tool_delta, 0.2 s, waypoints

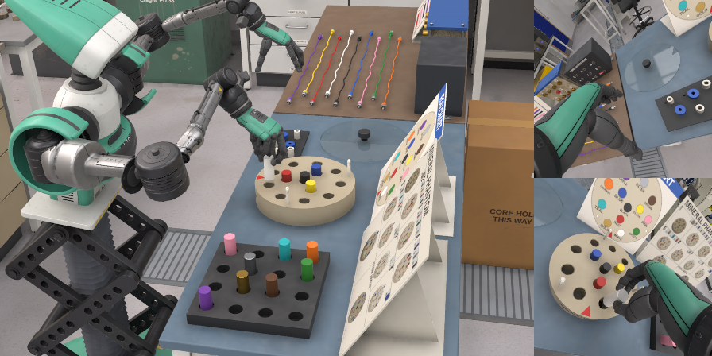R -44 916 1612, -1 100 0, 94 1 -34, 17, tips 15 31 124, 24 63 125, 6 63 125, -10 43 56, -22 42 51. L -10 858 2029, 0 100 0, -100 0 7, 96, tips 15 12 123, 21 -106 124, 4 -106 125, -13 -107 122, -28 -104 102. Base. Camera 1039, -3 52 86, 100 5 0

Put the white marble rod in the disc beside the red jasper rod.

R500499511500501500485t501516495i499493498m500492497r500500500l500500500 L501500499 B500500500
